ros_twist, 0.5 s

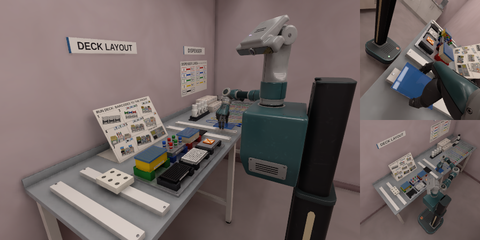R 389 -534 57, 0 0 -100, 0 100 0, 80, tips 15 1 125, 24 96 126, 7 97 125, -9 40 58, -21 40 53. Base. Camera -23 642 489, 52 -80 -30, -84 -54 -4

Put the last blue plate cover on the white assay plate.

twist: {linear: {x: 0.002, y: 0.002, z: 0.035}, angular: {x: 0.00, y: 0.00, z: 0.00}}
gripper: {position: 0.065}
thumb: {thumb_x: 0.000, thumb_y: 0.000, thumb_z: 0.000}
index: {index_x: 0.000, index_y: 0.000, index_z: 0.000}
middle: {middle_x: 0.000, middle_y: 0.000, middle_z: 0.000}
ring: {ring_x: -0.001, ring_y: 0.005, ring_z: -0.004}
little: {little_x: -0.001, little_y: 0.003, little_z: -0.004}
cmd_vel: {linear: {x: 0.000, y: 0.000}, angular: {z: 0.000}}
